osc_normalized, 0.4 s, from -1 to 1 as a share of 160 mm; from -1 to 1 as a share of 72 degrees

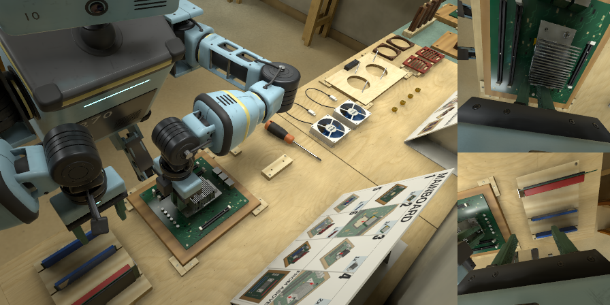R 413 -186 132, 0 0 -100, 1 -100 0, 70. L 416 -11 52, 0 0 -100, 100 1 0, 15. Base. Camera 779 -249 721, -45 49 -75, 66 74 8

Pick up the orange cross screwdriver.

[0.000, 0.000, 0.000, 0.000, 0.000, 0.000, -0.26, -0.006, -0.001, 0.073, 0.000, 0.000, 0.000, 0.72, 0.000, 0.000, 0.000]
